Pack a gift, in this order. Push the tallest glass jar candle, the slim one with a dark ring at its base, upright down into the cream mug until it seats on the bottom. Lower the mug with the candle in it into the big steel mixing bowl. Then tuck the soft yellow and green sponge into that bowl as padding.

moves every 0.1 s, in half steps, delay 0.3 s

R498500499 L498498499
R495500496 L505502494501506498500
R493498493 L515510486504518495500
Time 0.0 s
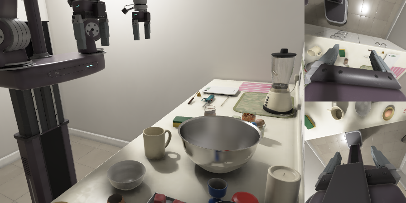C518 R455514436500600500449500414094e396422447 L487516561500600501550499586094e436421535

R492498487 L528522476507532493500
R490500483 L543532465511546488500
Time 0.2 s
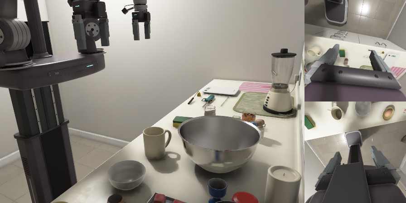C518 R455514436500600500449500414094e396422447 L488516561500600501551499586094e436421535

R490500480 L552538456512556487500
R488498479 L557542452513562485500
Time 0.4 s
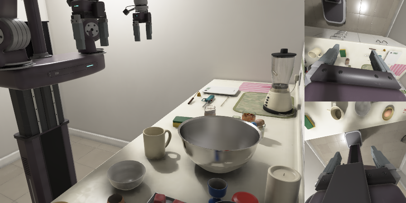C518 R454514436500600500449500414094e396422447 L490518560502600503558497582094e437421535

R486498478 L561542450515564483500
R485500477 L562542449513564482500
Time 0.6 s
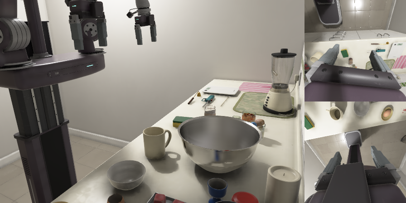C518 R453514434500600500449500414094e395422447 L495521556507600506571491570094e439422535

R483500473 L563544447515566483500
R483498473 L562546449516566485500
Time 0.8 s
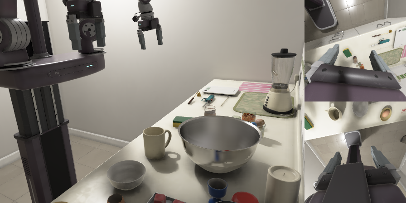C518 R452514432500600500449500414094e395422447 L502526551513599509585484551094e443423535

R482498470 L562546449519564484500
R482500470 L562548446519564484497
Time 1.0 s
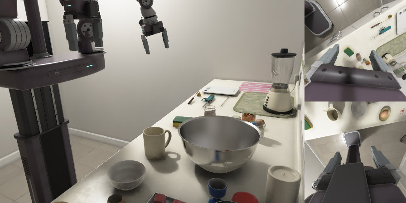C518 R451514429500600500449500414094e394422447 L508531545521597510593477529094e448424534

R481500469 L562550441521564485500
R481498469 L561552443522562486500
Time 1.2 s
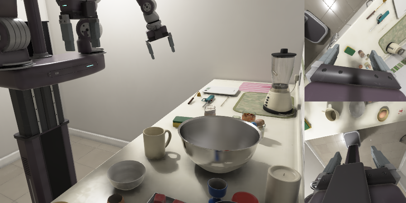C518 R449514426500600500449500414094e393422446 L515536540528595511596471504094e455426533

R481498469 L560552445525562483500
R480498470 L563554444527562483495
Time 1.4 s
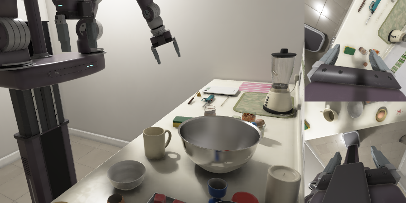C518 R447514423500600500449500414094e392422446 L522541534535593511592467480091e461430530

R480498470 L563556444530560482500
R481498469 L564556445532558484497
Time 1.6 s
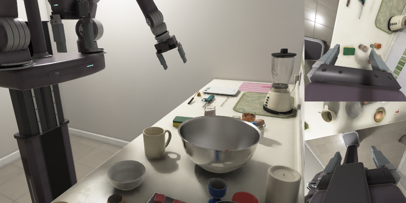C518 R445514419500600500449500414094e392422445 L529547529542590511584466457091e465437528

R482500470 L564556445533558482500
R483500473 L564556445535558483497
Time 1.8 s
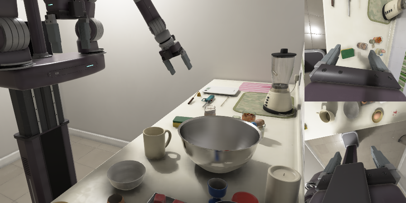C518 R443514416500600500449500414094e391422445 L536553522549587510570468436086e467446525

R483500473 L564558445533556482500
R483498475 L565558448532554484500
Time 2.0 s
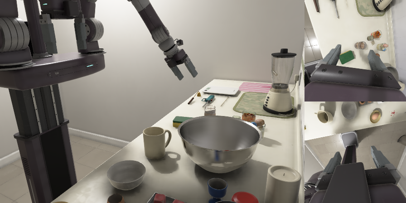C518 R441514413500600500449500414094e391422445 L543560517555583509553473420083e469456522

R485498477 L561562460526546484500
R485498479 L556568477519534487500
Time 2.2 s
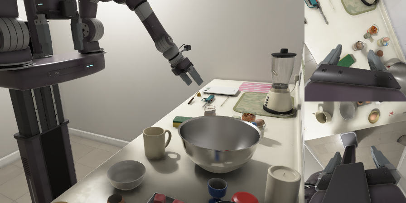C518 R440514410500600500449500414094e391422444 L551566511561579508534482408080e472465519

R484500481 L543568492511520491500
R486498482 L528562498506510495500
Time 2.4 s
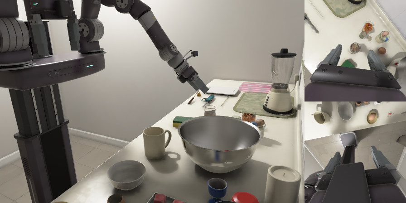C518 R438514407500600500449500414094e391422443 L559574505567574504512494401080e477480516

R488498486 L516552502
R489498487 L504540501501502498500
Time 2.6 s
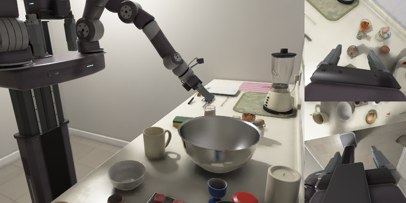C518 R437514405500600500449500414094e391422443 L564581503569572502505498400080e478485516

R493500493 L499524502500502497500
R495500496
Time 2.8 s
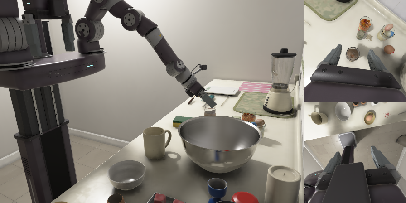C518 R436514403500600500449500414094e391422443 L566587503570572502503500400080e481493515

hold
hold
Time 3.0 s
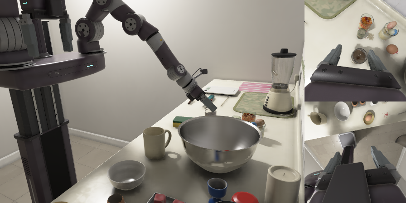C518 R435514402500600500449500414094e391422442 L567591503570571502502500400080e482498515

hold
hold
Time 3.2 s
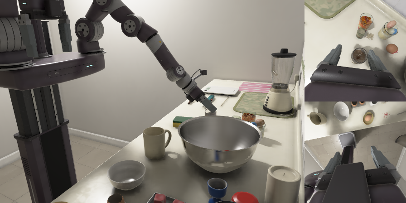C518 R435514401500600500449500414094e391422442 L567591503571571501501499400080e481499516

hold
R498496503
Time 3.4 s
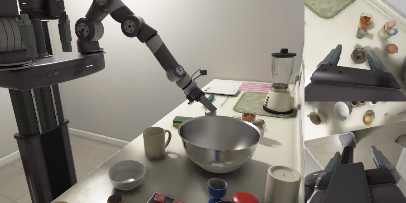C518 R435514401500600500449500414094e391422442 L567591503571570500501499400080e481500516

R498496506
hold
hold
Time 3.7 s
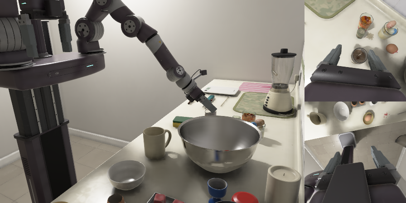C518 R435514401500600500449500414094e391422442 L567591503571570500501499400080e481500516

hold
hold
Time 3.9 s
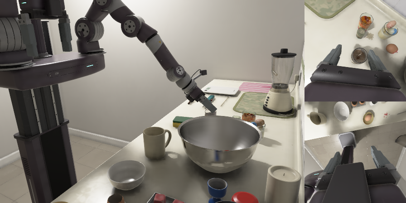C518 R435514402500600500449500414094e391422442 L567591503571571500501499400080e481500516

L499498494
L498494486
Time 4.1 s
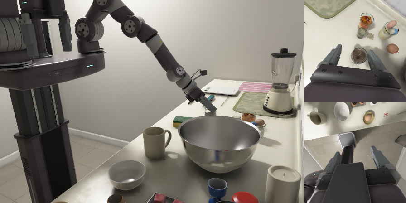C518 R435514402500600500449500414094e390422442 L567591503571571501502499400080e481500516

L497492483
L498492486
L497494490
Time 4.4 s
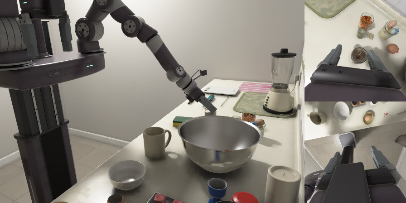C518 R435514402500600500449500414094e391422442 L567592503571571501502500400080e481500515

hold
hold
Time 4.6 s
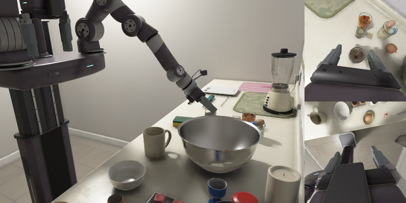C518 R435514402499600500449500414094e390422442 L567591501571571501502500400080e482499514

L499498502500500500460
L499498502500500500460
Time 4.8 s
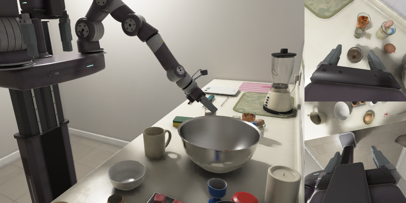C518 R435514402499600500449500414094e390422442 L567591500571571501502500400080e482498513

L499498502500500500460
L499498502500500500484
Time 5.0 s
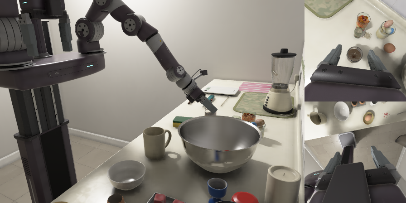C518 R435514402500600500449500414094e390422442 L567591499571571501502500400080e482498513

L499496502
L499480502
